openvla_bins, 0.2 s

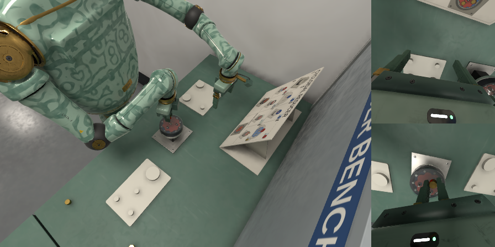R -70 -28 834, 0 53 85, 25 -82 52, 19. L 166 -115 894, 1 54 84, -64 65 -41, 108. Base. Camera 806, -1 -54 -84

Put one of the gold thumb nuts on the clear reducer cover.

128 128 128 128 175 203 22 128 128 128 128 128 128 250 128 128 128
